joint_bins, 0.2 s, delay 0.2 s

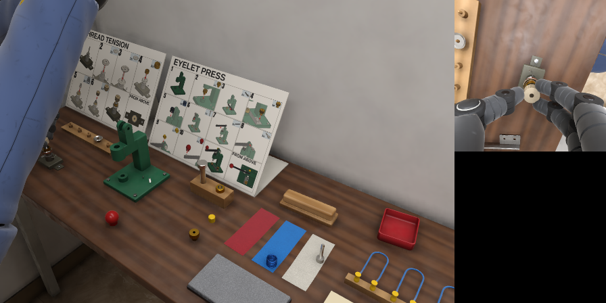R joints 131 -9 -107 102 -57 34 11, 539 308 95, 0 0 -100, -97 -24 0, 13, tips 0 -20 176, 15 16 179, -15 15 178. Torso joints 455. Base. Camera 103 -750 763, 63 51 -58, 63 -78 0

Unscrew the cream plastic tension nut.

139 125 118 130 146 133 55 0 128 128 128 128 128 128 128 128 128 128 128 128 128
